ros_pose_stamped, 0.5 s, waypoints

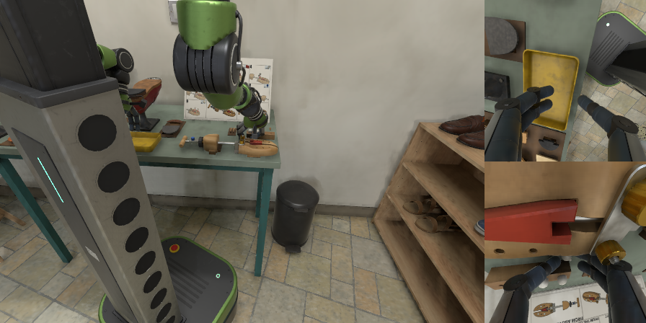R 452 -99 820, 31 39 -86, -60 79 14, 22, tips 0 -15 146, 12 21 146, -12 26 146. L 148 220 882, 15 8 -98, -85 -50 -17, 36, tips 0 27 145, 12 -25 146, -12 -26 146. Base. Camera -292 -503 1265, 72 42 -56, 52 -86 2
right_pose: {position: {x: 0.4518, y: -0.0992, z: 0.8198}, orientation: {x: -0.294, y: 0.920, z: 0.144, w: 0.217}}
right_gripper: {position: 0.0217}
right_thumb: {thumb_x: 0.0000, thumb_y: -0.0154, thumb_z: 0.1456}
right_index: {index_x: 0.0115, index_y: 0.0211, index_z: 0.1460}
right_middle: {middle_x: -0.0115, middle_y: 0.0257, middle_z: 0.1462}
left_pose: {position: {x: 0.1475, y: 0.2203, z: 0.8816}, orientation: {x: -0.866, y: 0.492, z: -0.045, w: 0.074}}
left_gripper: {position: 0.0357}
left_thumb: {thumb_x: 0.0000, thumb_y: 0.0270, thumb_z: 0.1452}
left_index: {index_x: 0.0115, index_y: -0.0252, index_z: 0.1462}
left_middle: {middle_x: -0.0115, middle_y: -0.0263, middle_z: 0.1463}
base: {forward: 0.0000, left: 0.0000, turn_left: 0.000}

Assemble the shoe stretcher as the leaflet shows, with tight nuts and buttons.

right_pose: {position: {x: 0.4512, y: -0.0986, z: 0.8192}, orientation: {x: -0.294, y: 0.920, z: 0.144, w: 0.217}}
right_gripper: {position: 0.0171}
right_thumb: {thumb_x: 0.0000, thumb_y: -0.0155, thumb_z: 0.1454}
right_index: {index_x: 0.0115, index_y: 0.0101, index_z: 0.1438}
right_middle: {middle_x: -0.0115, middle_y: 0.0260, middle_z: 0.1463}
left_pose: {position: {x: 0.1481, y: 0.2205, z: 0.8814}, orientation: {x: -0.866, y: 0.493, z: -0.045, w: 0.072}}
left_thumb: {thumb_x: 0.0000, thumb_y: 0.0271, thumb_z: 0.1452}
left_index: {index_x: 0.0115, index_y: -0.0255, index_z: 0.1463}
left_middle: {middle_x: -0.0115, middle_y: -0.0264, middle_z: 0.1462}
